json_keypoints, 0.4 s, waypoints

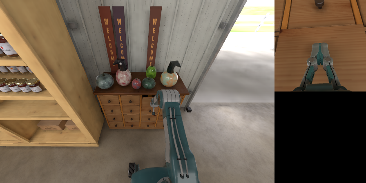R 697 -7 680, 51 -1 -86, 2 100 0, 0. Base. Head 0 42. Camera 26 155 1490, 74 0 -67, 0 -100 0
{"arm": {"points": [636.5, -5.9, 783.5, 697.3, -16.7, 680.1, 697.7, 3.3, 680.2]}, "base": [0.0, 0.0, 0.000], "head": [-0.001, 0.732]}

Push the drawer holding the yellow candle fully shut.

{"arm": {"points": [663.9, -6.2, 782.9, 726.1, -17.1, 680.4, 726.5, 2.9, 680.4]}, "base": [0.1, -0.1, 0.000], "head": [0.001, 0.733]}
